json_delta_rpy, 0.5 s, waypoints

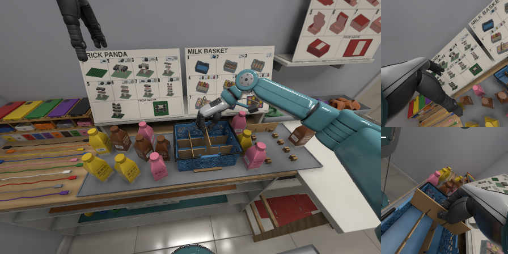R 510 -136 152, -8 14 -99, 6 99 13, 0, tips 16 40 123, 21 52 126, 3 52 125. L 543 148 442, 0 0 -100, -100 0 0, 96, tips 15 12 123, 21 -106 124, 4 -106 125. Camera 171 -15 513, 71 -13 -69, -18 -98 0

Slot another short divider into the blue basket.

{"right": {"position": {"x": -0.6, "y": -0.1, "z": 13.8}, "rotation": {"roll": 0.8, "pitch": 4.1, "yaw": 0.1}, "thumb": {"thumb_x": 3.4, "thumb_y": 26.7, "thumb_z": -12.8}, "index": {"index_x": -2.0, "index_y": -18.4, "index_z": -9.1}, "middle": {"middle_x": 1.4, "middle_y": -9.5, "middle_z": -5.1}}, "left": {"position": {"x": -0.3, "y": 0.0, "z": -0.1}}}
